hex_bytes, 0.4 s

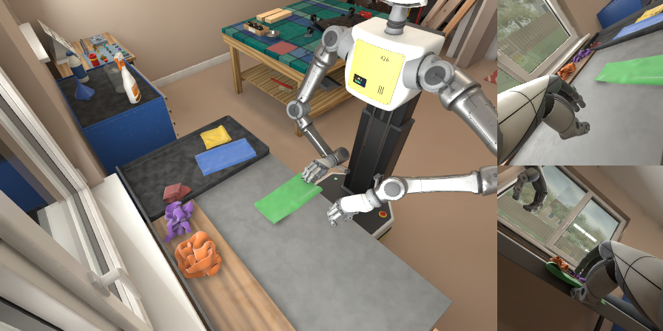R 214 1054 899, -69 51 -52, -40 -86 -30, 30, tips 15 27 134, 24 73 135, 6 73 135, -12 73 131. L 278 937 613, -18 98 0, 98 18 3, 30, tips 15 -28 134, 25 -74 135, 7 -74 135, -11 -74 131. Base. Camera 1061, -5 72 70, 100 7 0

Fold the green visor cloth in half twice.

8048207BB800800800D1680582D8008007C08008007BF8008067AF800800800800800800800B3F800800800800800800800800800800800800800800800
